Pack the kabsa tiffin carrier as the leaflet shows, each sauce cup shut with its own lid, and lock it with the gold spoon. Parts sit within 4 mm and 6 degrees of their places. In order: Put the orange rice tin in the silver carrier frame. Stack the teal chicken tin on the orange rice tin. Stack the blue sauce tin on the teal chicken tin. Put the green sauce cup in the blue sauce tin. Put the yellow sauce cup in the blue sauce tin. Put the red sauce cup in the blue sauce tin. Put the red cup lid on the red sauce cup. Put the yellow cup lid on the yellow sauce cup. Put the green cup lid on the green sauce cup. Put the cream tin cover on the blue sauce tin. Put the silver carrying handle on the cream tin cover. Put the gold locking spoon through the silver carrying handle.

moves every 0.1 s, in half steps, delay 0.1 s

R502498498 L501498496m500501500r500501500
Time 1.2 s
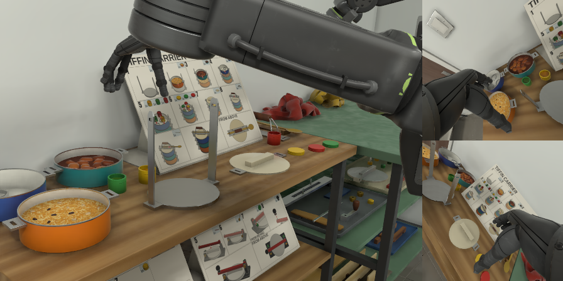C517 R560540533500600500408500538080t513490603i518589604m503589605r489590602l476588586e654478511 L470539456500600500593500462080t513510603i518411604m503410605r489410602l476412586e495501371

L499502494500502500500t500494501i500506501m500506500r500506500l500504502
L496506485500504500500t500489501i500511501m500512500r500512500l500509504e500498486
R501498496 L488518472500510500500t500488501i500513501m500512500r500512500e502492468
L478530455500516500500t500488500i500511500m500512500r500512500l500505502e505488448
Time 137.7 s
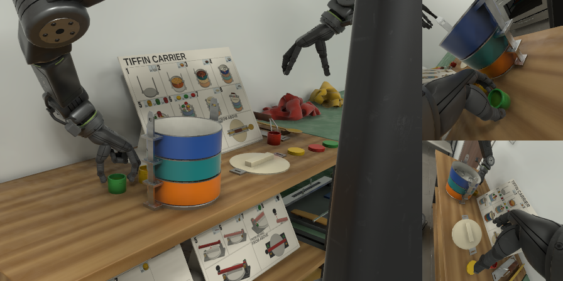C517 R561542540500600500400500502080t513490603i518589604m503589605r489590602l476588586e639497492 L453594487500600500405500468045t513489605i520431605m505433605r491466555l482468550e443504426

Lt500496500i500505500m500505500
Lt500496500i500505500m500505500
Lt500501500i500505500m500501500
Li500503500
Lt500493499m500503499
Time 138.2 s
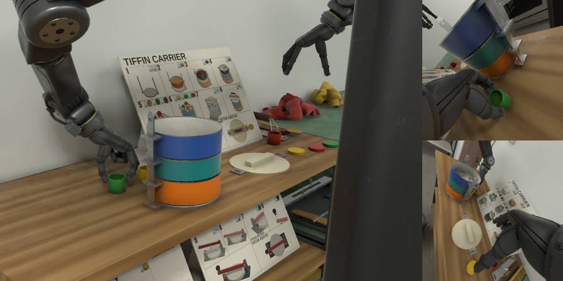C517 R561542540500600500400500502080t513490603i518589604m503589605r489590602l476588586e639497492 L453594487500600500405500468036t513486605i520438606m505438606r491466555l482468550e443504426

L500500500t501484497i500504499m500507498r500500498l500500498
Lt501487498i500503499m500505499
L500500500t501488498i499505499m500506498r500500497l501500498
Lt501488498i499506499l501499498
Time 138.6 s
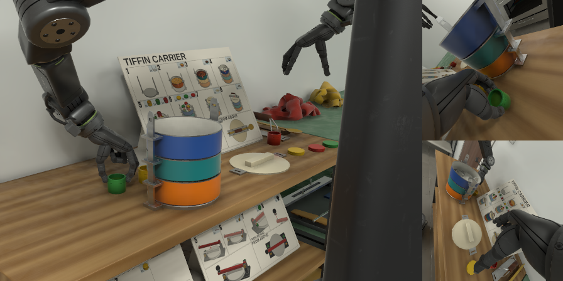C517 R561542540500600500400500502080t513490603i518589604m503589605r489590602l476588586e639497492 L453594487500600500405500468034t513485604i520438605m505439605r491467554l482467548e443504426

Lr500500498
Lr500500498l500500498
Lt501487498r500500498l500500498
hold
Li499506499r500500498l500500498
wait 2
L502496498r500499499l500499499
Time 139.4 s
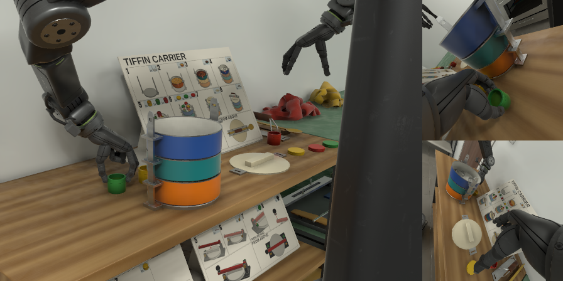C517 R561542540500600500400500502080t513490603i518589604m503589605r489590602l476588586e639497492 L453594487500600500405500468034t513485604i520438605m505439605r492467549l482467544e443504426

L502492498
L500486498
L498478498
L496474497r500499499l500499500
L499472496
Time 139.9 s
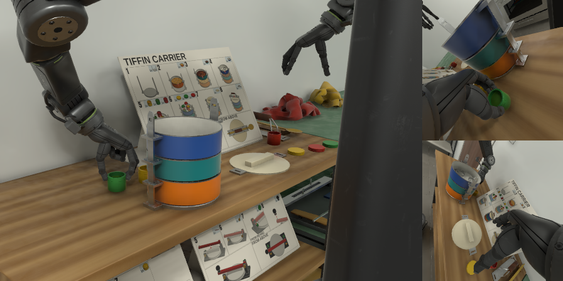C517 R561542540500600500400500502080t513490603i518589604m503589605r489590602l476588586e639497492 L453593487500600500405499468034t513485604i520438605m505439605r492466548l482466543e442503425

L503476496
L502480498
hold
hold
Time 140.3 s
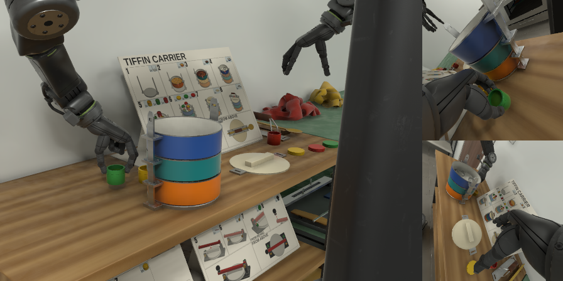C517 R561542540500600500400500502080t513490603i518589604m503589605r489590602l476588586e639497492 L452589487499600500405499468034t513485604i520438605m505439605r492465548l482465543e440501424

hold
hold
L502494498
L502490498
L502480498
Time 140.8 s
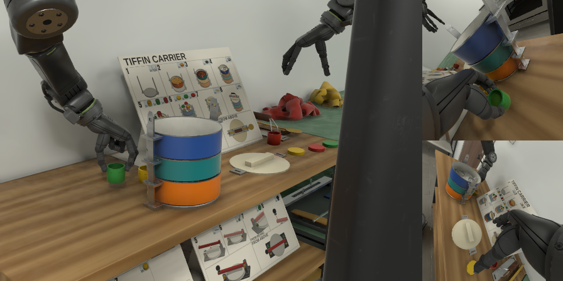C517 R561542540500600500400500502080t513490603i518589604m503589605r489590602l476588586e639497492 L453588487500600500405500468034t513485604i520438605m505439605r492465548l482465543e440501423

L502472498500502500500
L502458498502504500500
L502448498
L502438498502504500500
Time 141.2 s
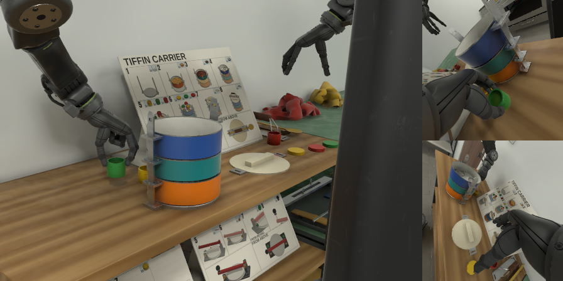C517 R561542540500600500400500502080t513490603i518589604m503589605r489590602l476588586e639497492 L453584487499600500405499469034t513485604i520438605m505439605r492465548l482465543e438499422

L502434500500506500500r500499499
L502432500500506500500t501485497i499507498m500507498
L502432502500506500500t501483496i499508498m500508498e480464495
L504432503500506500500t501482496i499509498
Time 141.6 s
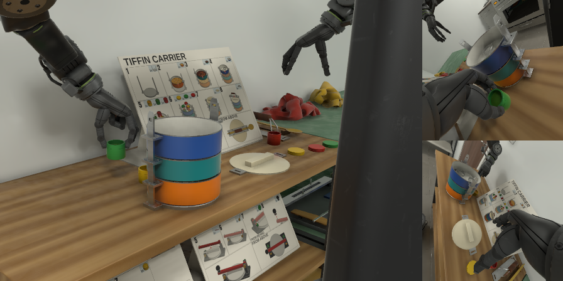C517 R561542540500600500400500502080t513490603i518589604m503589605r489590602l476588586e639497492 L453573487499600501404499471033t513485604i520438605m505439605r492464547l482465543e434493419

L507432505500506500500
L516436504500510500500
L526442502500512500500m500509497
L538450499500520500500
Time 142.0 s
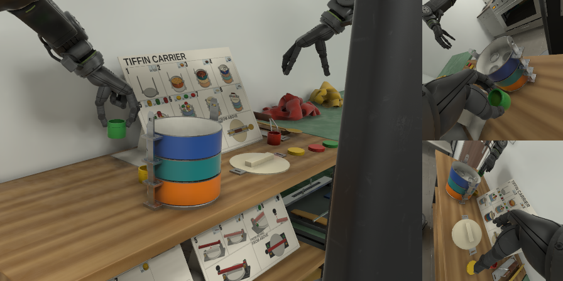C517 R561542540500600500400500502080t513490603i518589604m503589605r489590602l476588586e639497492 L454562488499600501403499475033t513484604i520438605m505439605r492464547l482465543e431487418

L549456497500524500500
L555462496500530500500
L559468494500530500500
L560476488500528498500
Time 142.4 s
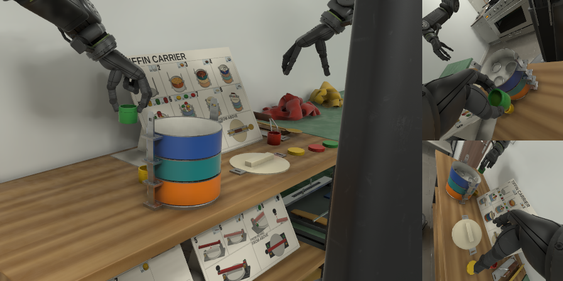C517 R561542540500600500400500502080t513490603i518589604m503589605r489590602l476588586e639497492 L461555488498600501401499488033t513484604i520438605m506439605r492464547l482465543e431485419

L561484482500524498500
L562490472498520498500
L561494466498516500500
L560498460500514500500
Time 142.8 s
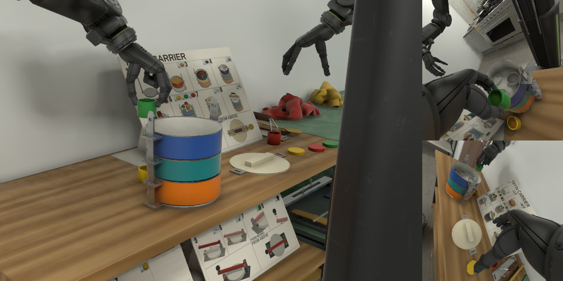C517 R561542540500600500400500502080t513490603i518589604m503589605r489590602l476588586e639497492 L471551486499600502400499503033t513484604i520438605m506439605r492464547l482465543e431486420

L558500458500512500500
L557502455500512500500e499498496
L553506457500512500500
L545516464500510498500
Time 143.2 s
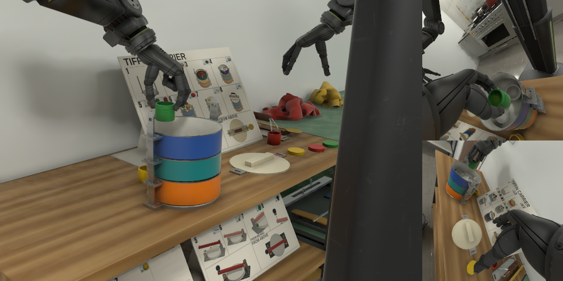C517 R561542540500600500400500502080t513490603i518589604m503589605r489590602l476588586e639497492 L481551479499600502401498511033t513484604i520438605m506439605r492464547l482465543e431486419

L534528471
L523540481498504498500
L514546490500502500500
L506546497
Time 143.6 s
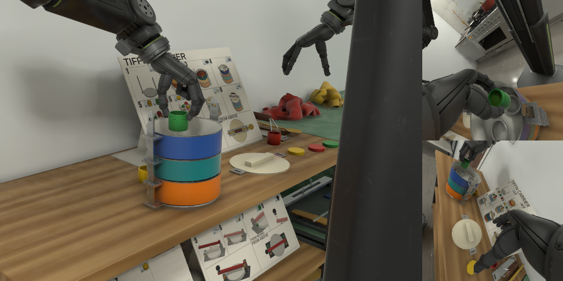C517 R561542540500600500400500502080t513490603i518589604m503589605r489590602l476588586e639497492 L487555474499600502401499515033t513484604i520438605m506439605r492464547l482465543e432487418

L502536498
L500526498
L498518498
hold
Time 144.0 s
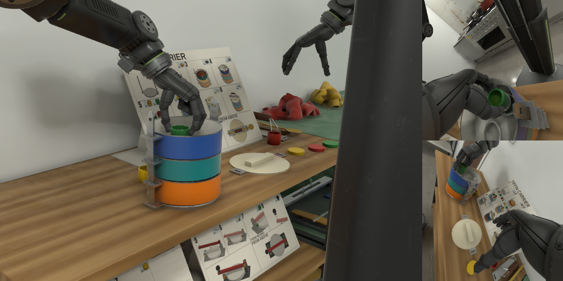C517 R561542540500600500400500502080t513490603i518589604m503589605r489590602l476588586e639497492 L488562474499600501401499516033t513484604i520438605m506439605r492464547l482465543e433491419

hold
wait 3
L500500500
L498502500
L498504500
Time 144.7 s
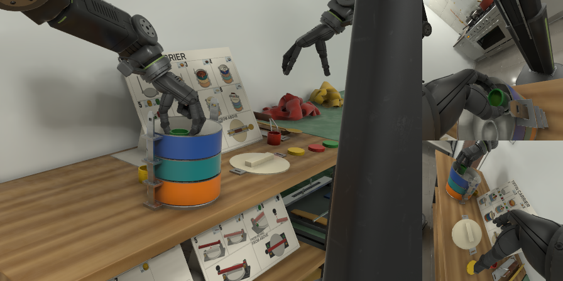C517 R561542540500600500400500502080t513490603i518589604m503589605r489590602l476588586e639497492 L487564474499600502401499516033t513484604i520438605m506439605r492464547l482465543e434491419

L500504498
L502504498
L502504498
L500504498
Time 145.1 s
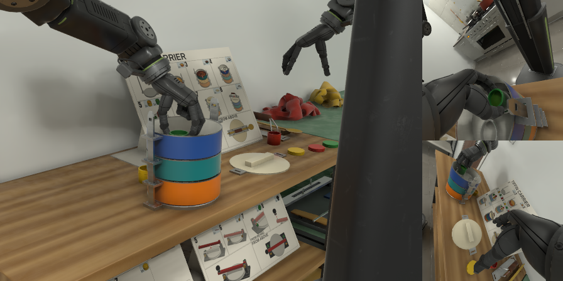C517 R561542540500600500400500502080t513490603i518589604m503589605r489590602l476588586e639497492 L487565474499600502401499516033t513484604i520438605m506439605r492464547l482465543e434492420

L500504498
L500504498
hold
L500502500
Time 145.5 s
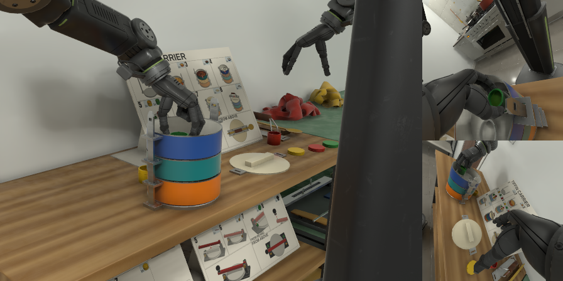C517 R561542540500600500400500502080t513490603i518589604m503589605r489590602l476588586e639497492 L487565474499600502401499516033t513484604i520438605m506439605r492464547l482465543e434492420

hold
hold
L500500498
hold
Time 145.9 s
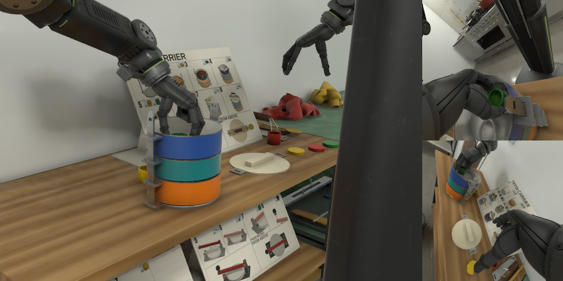C517 R561542540500600500400500502080t513490603i518589604m503589605r489590602l476588586e639497492 L487566474499600502401499516033t513484604i520438605m506439605r492464547l482465543e434492420

hold
Lt502483497m499508498
hold
hold
